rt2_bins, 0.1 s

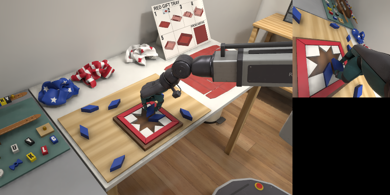R 495 424 861, 2 -7 -100, 59 80 -5, 8, tips 15 26 122, 15 65 123, 7 32 73, -8 29 66, -17 31 58. Base. Camera -87 800 1492, 66 -40 -64, -49 -87 4

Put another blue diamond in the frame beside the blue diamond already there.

0 128 128 126 128 129 128 255 128 128 128 128 128 128 128 128 128 128 128 128 128 128 128 128 128 128
